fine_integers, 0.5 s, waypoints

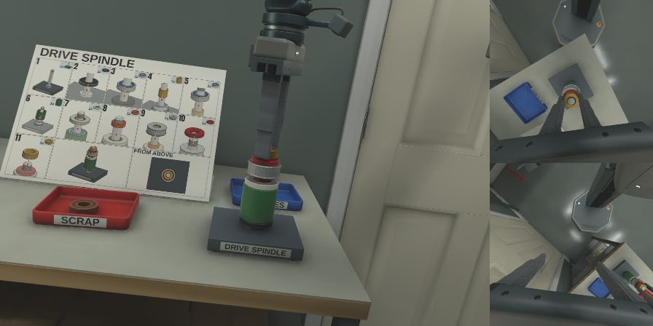R 372 -239 1244, 0 0 -100, 0 100 0, 128. L 531 163 1042, 0 0 -100, -55 83 0, 34. Base. Camera 79 562 1173, 76 -60 -26, -59 -80 13
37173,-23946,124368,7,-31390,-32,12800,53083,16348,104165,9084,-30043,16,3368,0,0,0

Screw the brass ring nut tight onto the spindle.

37165,-23900,124381,7,-31393,-21,12800,52998,16424,104173,-11624,-29244,1,2426,2,2,3
